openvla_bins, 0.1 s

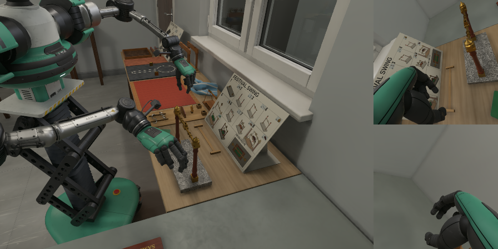R -31 119 639, 37 88 28, 69 -6 -73, 35, tips 15 22 125, 24 72 125, 6 72 125, -10 41 66, -22 40 59. L -12 -166 1042, -2 83 55, -72 -40 57, 19, tips 15 -23 124, 15 -70 125, 6 -43 74, -10 -40 66, -22 -39 59. Base. Camera 697, 1 -82 -58

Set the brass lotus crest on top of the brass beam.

124 132 127 123 127 122 93 128 128 128 128 128 128 128 128 128 128 128 128 128 128 128 129 128 146 130 106 115 35 128 130 128 128 131 128 128 128 128 128 128 128 128 128 128 128 128 128
